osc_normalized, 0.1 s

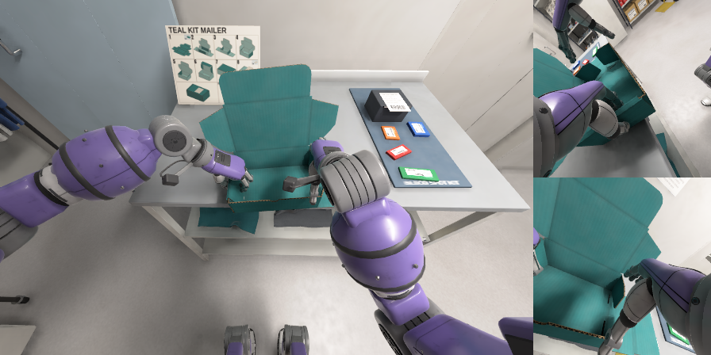R 440 -117 945, 22 -3 -98, 97 -11 22, 96, tips 17 -31 114, 21 113 121, 4 115 124, -13 114 120. L 446 96 865, 9 6 -99, -5 100 5, 18, tips 16 -39 123, 23 -73 125, 5 -71 124, -11 -44 55. Base. Head 0 54. Camera 149 0 1327, 58 0 -81, 0 -100 0

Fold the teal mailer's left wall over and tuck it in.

[0.000, 0.000, 0.000, 0.000, 0.000, 0.000, -1.00, 0.000, 0.000, 0.000, 0.000, 0.000, 0.000, 0.000, 0.000, 0.000, 0.000, 0.000, 0.000, 0.000, -0.010, 0.013, 0.002, 0.001, 0.016, 0.67, -0.006, 0.059, 0.022, 0.000, -0.007, 0.000, 0.000, -0.028, 0.006, 0.000, 0.000, 0.000, 0.000, 0.000, 0.000, 0.000, 0.000]
